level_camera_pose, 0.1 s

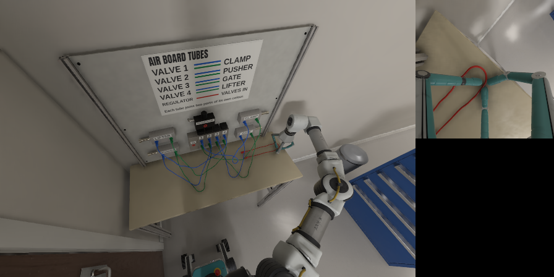R 467 883 545, 0 100 0, 48 0 -88, 12, tips 0 -13 167, 11 6 168, -11 6 168. Base. Head -16 53. Camera 863, 0 80 59, 100 1 0
R617721386500600500548500412012t500500500i500500500m500500500 B500500500 E500500

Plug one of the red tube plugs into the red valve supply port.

R617721386500600500548500412011t500501501i498499500m502499500
